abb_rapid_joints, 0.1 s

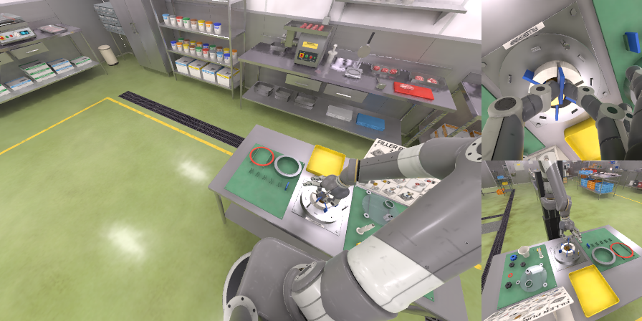R joints 31 33 24 124 -25 28 -56, 505 -51 137, 6 9 -99, 58 81 10, 1, tips 0 -14 175, 30 95 176, 0 10 178, -30 99 175. Torso joints 906. Base. Camera 8 187 911, 55 25 -80, 41 -91 0
MoveAbsJ [31.4,32.7,24.3,124.1,-25.2,28.0,-55.8], vmax, fine, tool0;
g_MoveTo 0.7;
Set_thumb [0.0,-13.7,175.3];
Set_index [30.3,94.8,176.0];
Set_middle [0.0,10.3,177.8];
Set_ring [-30.3,99.2,174.8];
Set_torso [905.8];
Set_base [0.0,0.0,0.0];

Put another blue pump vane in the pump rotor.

MoveAbsJ [30.2,33.9,22.9,124.3,-25.7,26.1,-54.3], vmax, fine, tool0;
g_MoveTo 0.0;
Set_thumb [0.0,-5.0,171.8];
Set_index [30.3,94.4,176.2];
Set_middle [0.0,-3.8,171.5];
Set_ring [-30.3,99.5,174.7];
